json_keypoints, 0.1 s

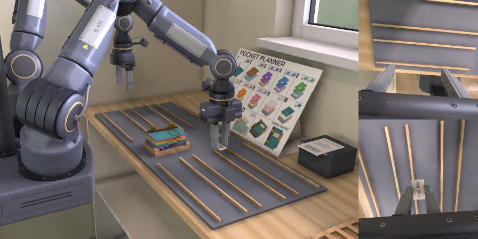R 502 -216 101, 0 -1 -100, 100 1 0, 21. L 414 280 160, -1 0 -100, 1 -100 0, 85. Base. Camera -88 -1059 552, 45 82 -35, 88 -48 1
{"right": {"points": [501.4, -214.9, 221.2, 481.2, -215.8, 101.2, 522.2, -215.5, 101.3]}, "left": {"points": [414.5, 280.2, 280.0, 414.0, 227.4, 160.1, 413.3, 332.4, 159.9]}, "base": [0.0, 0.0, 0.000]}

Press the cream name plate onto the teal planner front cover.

{"right": {"points": [490.4, -159.3, 221.6, 480.5, -159.8, 101.6, 500.6, -159.6, 101.7]}, "left": {"points": [414.1, 280.2, 280.1, 413.8, 227.3, 160.2, 413.1, 332.4, 159.9]}, "base": [0.0, -0.1, 0.000]}
